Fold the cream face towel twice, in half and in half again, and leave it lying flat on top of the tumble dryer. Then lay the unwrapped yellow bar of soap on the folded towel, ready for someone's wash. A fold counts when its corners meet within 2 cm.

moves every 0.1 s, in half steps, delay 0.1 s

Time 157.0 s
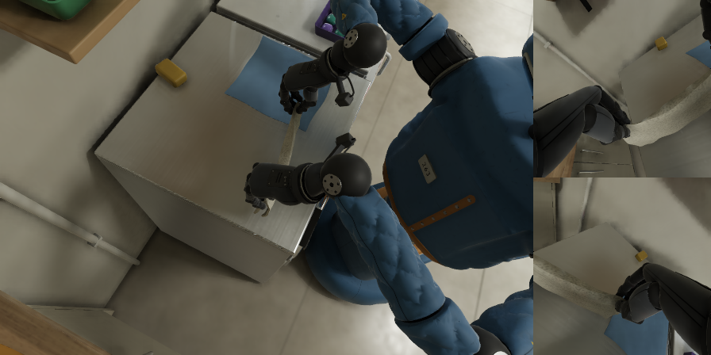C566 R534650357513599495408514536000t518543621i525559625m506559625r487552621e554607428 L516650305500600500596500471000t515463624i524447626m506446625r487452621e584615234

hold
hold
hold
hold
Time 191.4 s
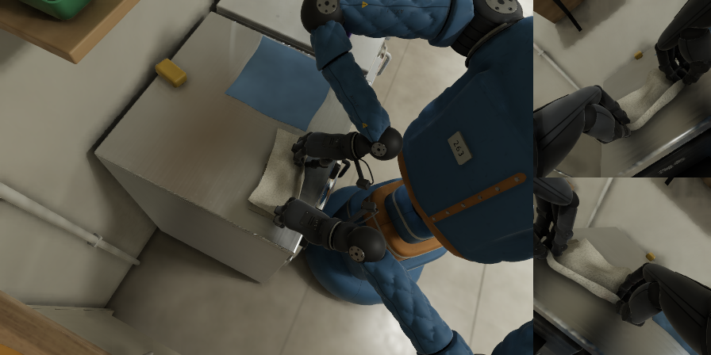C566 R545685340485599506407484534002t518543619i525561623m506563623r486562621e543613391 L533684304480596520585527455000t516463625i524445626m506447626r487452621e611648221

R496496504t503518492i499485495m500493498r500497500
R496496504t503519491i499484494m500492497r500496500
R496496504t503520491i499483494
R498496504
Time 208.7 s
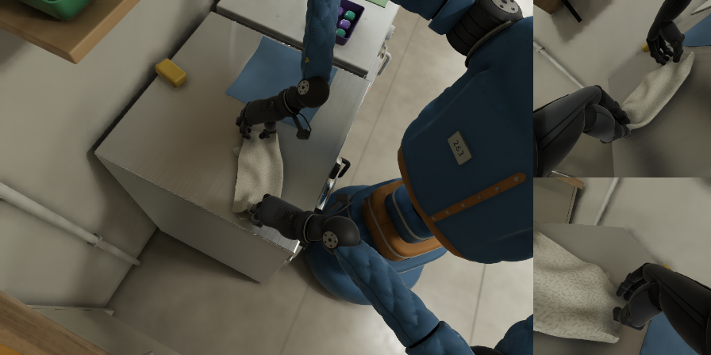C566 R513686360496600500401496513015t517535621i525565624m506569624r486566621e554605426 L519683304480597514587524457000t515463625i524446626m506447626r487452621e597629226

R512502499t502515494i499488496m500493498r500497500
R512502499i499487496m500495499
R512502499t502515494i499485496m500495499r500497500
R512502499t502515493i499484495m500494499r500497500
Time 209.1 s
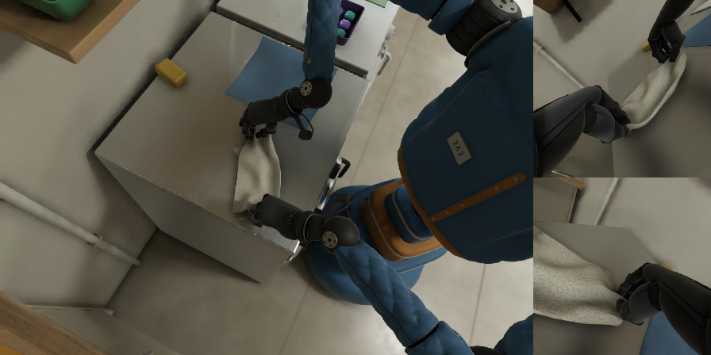C566 R514686360496600500401496514000t519546618i525563623m506563623r486563621e554605427 L519683304480597514587524457000t515463625i524446626m506447626r487452621e597629226

R512502499t502516492i499483494m500493498r500497500
R512504499i499482494r500497500
R512504501
R510504501t502517492
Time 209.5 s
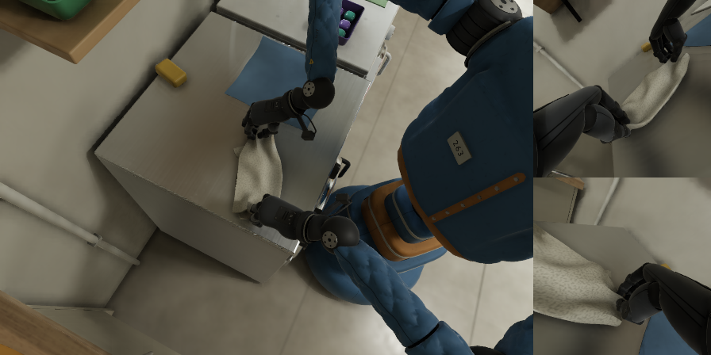C566 R515686360495600500401495514000t518546619i525563624m506562623r486559621e554605427 L519683304480597514587524457000t515463625i524446626m506447626r487452621e597629226

Ri498482494m500493498r500499500
Ri498481494
Rt502518491r500499500
Ri498480493m500492497r500499500
Rt502519491r500498500
R506500501 L500498500
R506480503500504496500 L493484505500498504500
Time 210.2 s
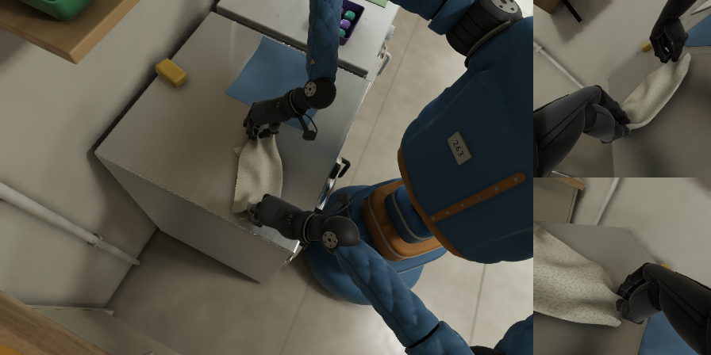C566 R516686360495600500401495514000t518546619i525563625m506561624r487557621e554605427 L519683304480597514587524457000t515463625i524446626m506447626r487452621e597629226

R506454503500508496500i498479492 L485464508501496506500
R504424504500510500500t503520490m500492497e507466507 L476444514503496508500
R502408504500510500500e509458507 L472432517503496510500
R502404502500510498500r500499500e509458507 L468428519503496510500
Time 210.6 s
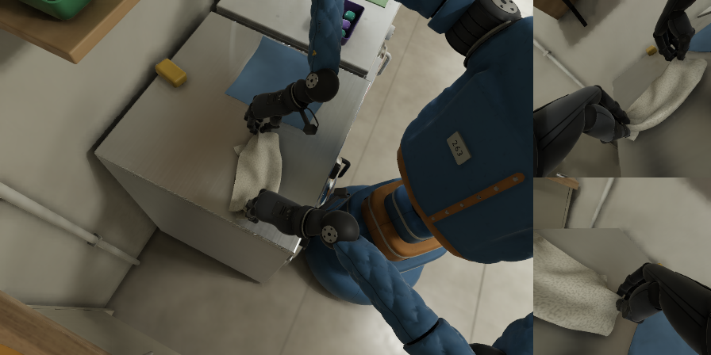C566 R516677360497600500402497518000t518546620i525563625m506561624r487556621e556601428 L515677306476596514587528459000t515463625i524446626m506447626r487452621e596627227

R502404504500510498500m500491496e512460503 L462432520501496508500
R497404506500510498500 L457438524501496508500
R491406509500510498500 L453440525503496508500
R482410514500510498500 L447450527503494508500
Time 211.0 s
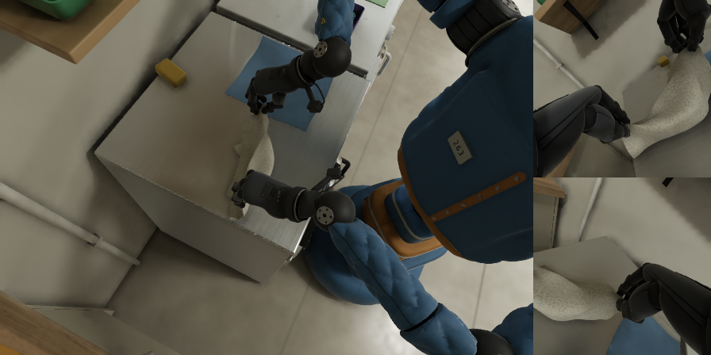C566 R515654362498600500404498527000t518546620i525563625m506561624r487555621e559591431 L505661311469594515586535463000t515463625i524446626m506447626r487452621e590619235

R470414519500508500500 L443458530503494510500
R459424526500508500500 L440468534503496510500
R452436531500510498500e505478494 L440476532503496510500
R457452528500510498500 L449482527501496510500
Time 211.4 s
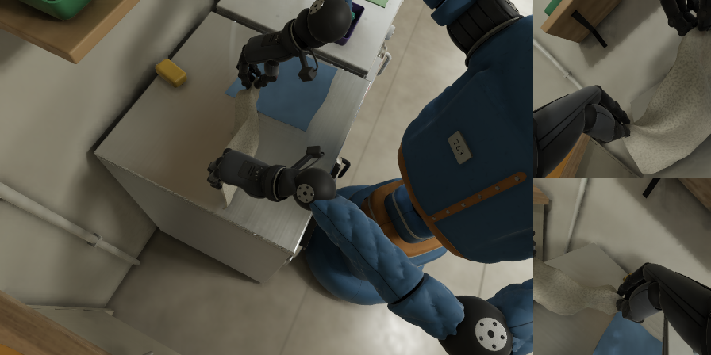C566 R507637367499600500406499533000t518546620i525563625m506561624r487555621e562586432 L491653318463591516585541467000t515462625i524446626m506447626r487452621e585616249

R466466519502508500500 L464488518501496510500
R483480508502506502500 L483492508
L498496502502498502500
hold
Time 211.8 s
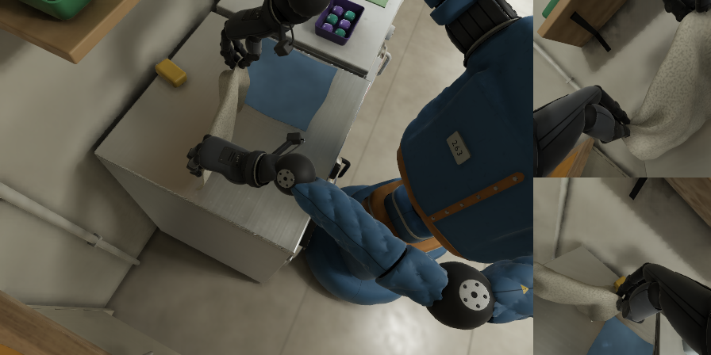C566 R501632371500600500408500538000t518546620i525563625m506561624r487555621e561585431 L484651322458589515584545469000t515462625i524446626m506447626r487452621e584616255

hold
hold
hold
hold
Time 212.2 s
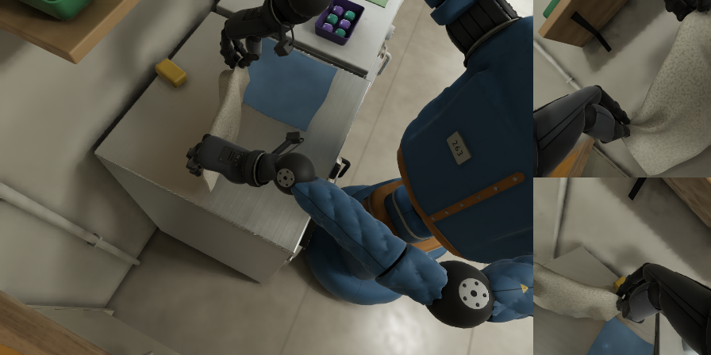C566 R501632371500600501408499538000t518546620i525563625m506561624r487555621e561585431 L484651322458589516584545469000t515462625i524446626m506447626r487452621e584616255

hold
hold
hold
hold
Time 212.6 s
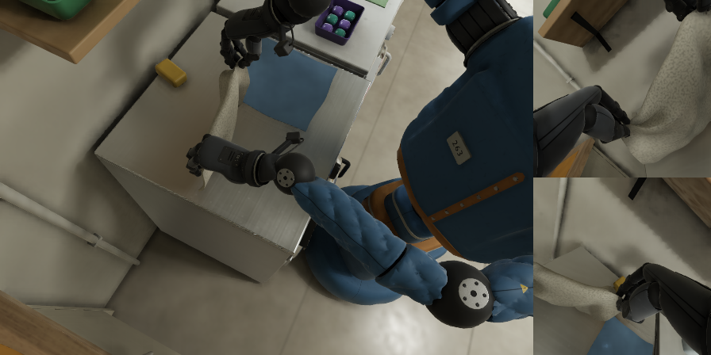C566 R501632371500600501408499538000t518546620i525563625m506561624r487555621e561585431 L484651322458589516584545469000t515462625i524446626m506447626r487452621e584616255

hold
hold
hold
hold
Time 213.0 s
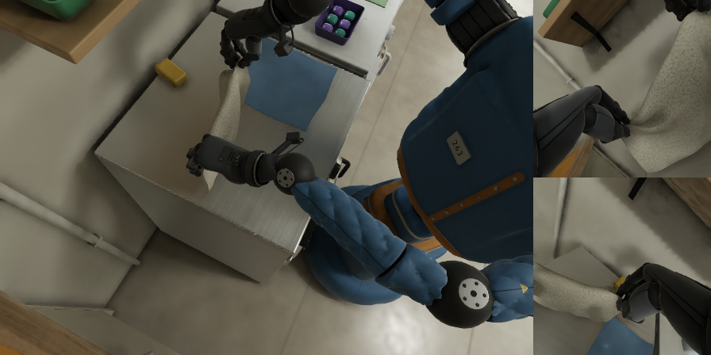C566 R501632371500600501408499538000t518546620i525563625m506561624r487555621e561585431 L484651322458589516584545469000t515462625i524446626m506447626r487452621e584616255

hold
hold
hold
hold
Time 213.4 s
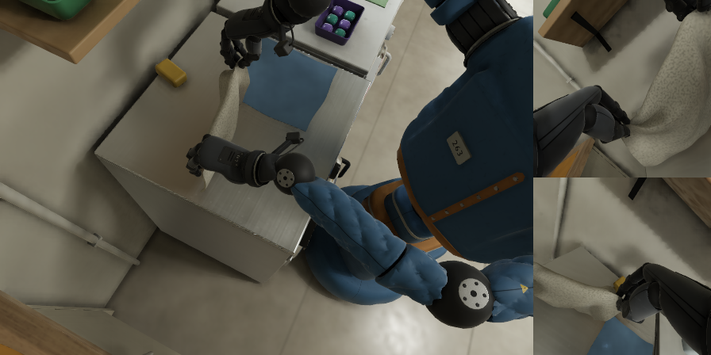C566 R501632371500600501408499538000t518546620i525563625m506561624r487555621e561585431 L484651322458589516584545469000t515462625i524446626m506447626r487452621e584616255

L504498498
hold
hold
hold
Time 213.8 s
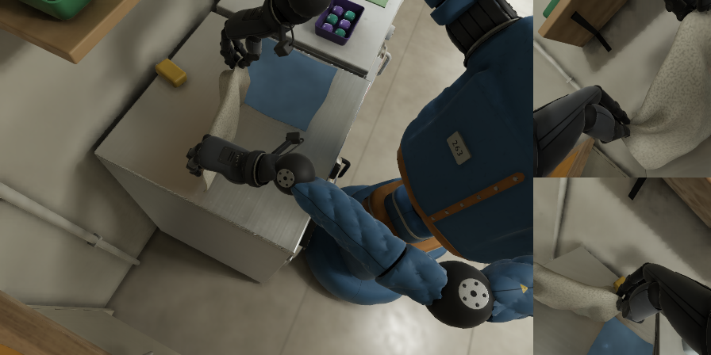C566 R501632371500600501408499538000t518546620i525563625m506561624r487555621e561585431 L484651322458589516584545469000t515462625i524446626m506447626r487452621e584617255

hold
hold
hold
hold
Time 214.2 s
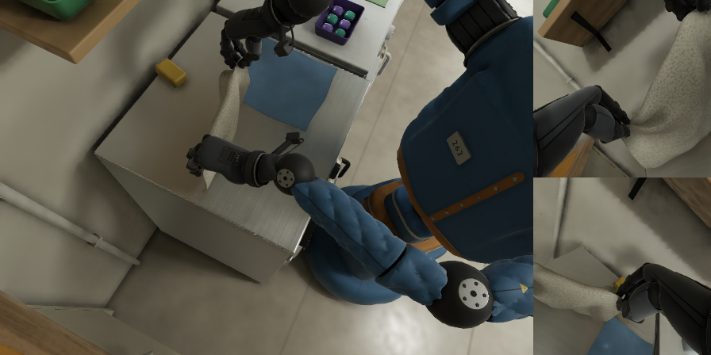C566 R501632371500600501408499538000t518546620i525563625m506561624r487555621e561585431 L484652322458589516584545469000t515462625i524446626m506447626r487452621e584617255

hold
hold
hold
hold
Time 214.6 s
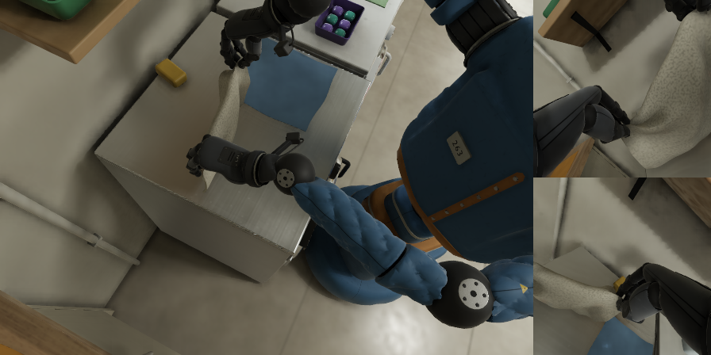C566 R501632371500600501408499538000t518546620i525563625m506561624r487555621e561585431 L484652322458589516584545469000t515462625i524446626m506447626r487452621e584617255

hold
hold
hold
hold
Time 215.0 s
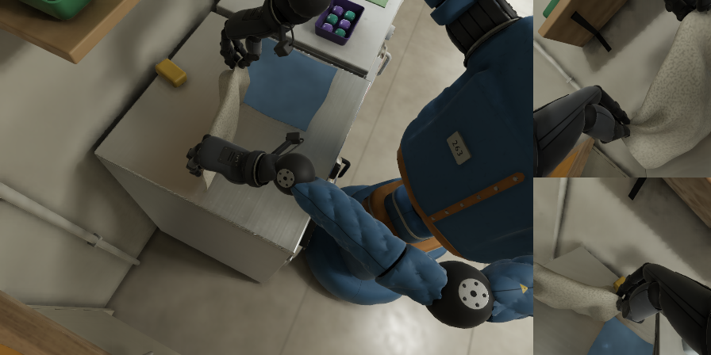C566 R501632371500600501408499538000t518546620i525563625m506561624r487555621e561585431 L484652322458589516584545469000t515462625i524446626m506447626r487452621e584617255

hold
R517518494498502498500 L515514492498500498500
R531538489498504498500 L528532487497502494500
R542548484500504498500 L538542482497502492500
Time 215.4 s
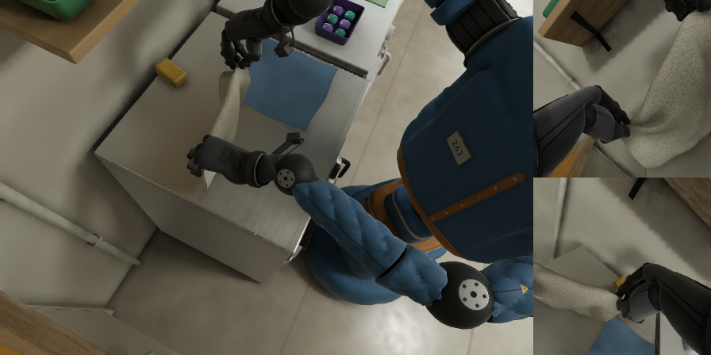C566 R503635370501600500408501539000t518546620i525563625m506561624r487555621e561586431 L486654321459590515585543469000t515462625i524446626m506447626r487452621e585618253

R546548481500504498500 L542542480497502490500
R551546477498504498500 L546540479497502490500
R553544475498504498500e489506489 L549538477497502492500
R557542476498504498500i498479492e488502483 L551536475495502491500
